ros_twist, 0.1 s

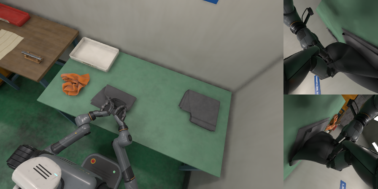R 555 -35 134, 100 3 -3, -3 100 0, 0, tips 15 37 125, 24 52 125, 6 52 127, -13 48 121. L 550 71 127, 100 4 -4, -4 100 1, 5, tips 16 -33 124, 24 -55 125, 6 -55 125, -13 -48 121. Base. Camera 222 -240 1162, 43 12 -90, 41 -91 8

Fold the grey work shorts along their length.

right_twist: {linear: {x: -0.011, y: -0.001, z: -0.015}, angular: {x: 0.00, y: 0.00, z: 0.00}}
right_gripper: {position: 0.000}
right_thumb: {thumb_x: 0.000, thumb_y: 0.000, thumb_z: 0.000}
right_index: {index_x: 0.000, index_y: 0.000, index_z: 0.000}
right_middle: {middle_x: 0.000, middle_y: 0.000, middle_z: 0.000}
right_ring: {ring_x: 0.000, ring_y: 0.000, ring_z: 0.000}
left_twist: {linear: {x: -0.018, y: 0.003, z: -0.017}, angular: {x: 0.00, y: 0.00, z: 0.00}}
left_gripper: {position: 0.000}
left_thumb: {thumb_x: 0.000, thumb_y: 0.000, thumb_z: 0.000}
left_index: {index_x: 0.000, index_y: 0.000, index_z: 0.000}
left_middle: {middle_x: 0.000, middle_y: 0.000, middle_z: 0.000}
left_ring: {ring_x: 0.000, ring_y: 0.000, ring_z: 0.000}
cmd_vel: {linear: {x: 0.000, y: 0.000}, angular: {z: 0.00}}
